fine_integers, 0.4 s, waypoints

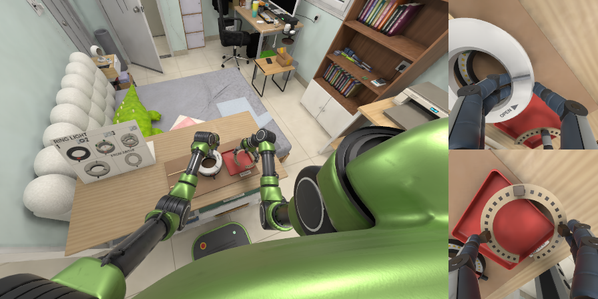R 487 -312 884, 0 0 -100, -66 -75 0, 126, tips 0 -77 145, 12 75 146, -12 74 146. L 582 -137 883, 0 0 -100, 67 -75 0, 28, tips 0 21 144, 12 -24 146, -12 -24 147. Base. Camera 99 -26 1704, 49 -18 -85, -35 -94 0
48715,-31158,88444,-29360,11082,-23,12610,0,-7655,14452,1151,7486,14594,-1152,7418,14582,58237,-13662,88341,-29329,-11205,-31,2774,0,2079,14416,1151,-2427,14633,-1151,-2382,14658,0,0,0

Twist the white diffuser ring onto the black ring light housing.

48679,-31167,88472,-29357,11081,-23,11960,0,-6501,14860,1152,6469,14890,-1151,6496,14880,57932,-13906,83572,-29629,-10439,95,1321,0,-821,13016,1152,268,13538,-1152,417,13458,19,-9,-1
